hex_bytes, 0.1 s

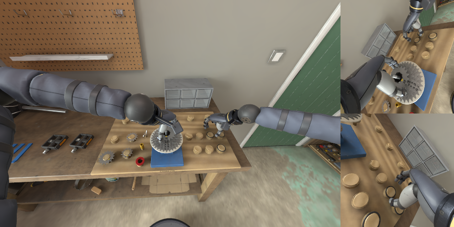R 225 476 406, -1 100 2, -55 -2 83, 54, tips 15 13 124, 24 81 126, 6 81 126, -10 40 66, -21 39 59. L -12 373 307, -3 100 3, -55 1 -84, 74, tips 15 -1 124, 24 -89 125, 6 -90 125, -10 -41 61, -22 -40 55. Base. Camera 543, 0 66 75, 100 0 0

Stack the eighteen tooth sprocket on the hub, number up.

8037FE83E8008008007088008008008008008008008008008008008008008008007FF7FC81D80080080062B800800800800800800800800800800800800800800800800800800
